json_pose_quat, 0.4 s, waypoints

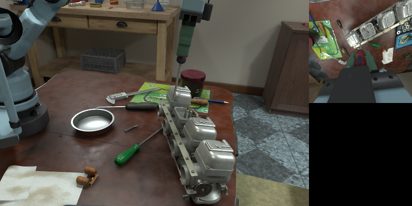R 393 -284 263, -13 2 -99, -63 -78 6, 31. Camera 26 -741 424, 47 74 -48, 85 -52 3
{"arm": {"position": [0.393, -0.284, 0.263], "rotation": [0.010, 0.940, -0.335, -0.065], "gripper": 0.031}}

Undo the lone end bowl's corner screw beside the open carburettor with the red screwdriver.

{"arm": {"position": [0.393, -0.284, 0.261], "rotation": [-0.019, 0.987, 0.147, -0.064], "gripper": 0.022}}
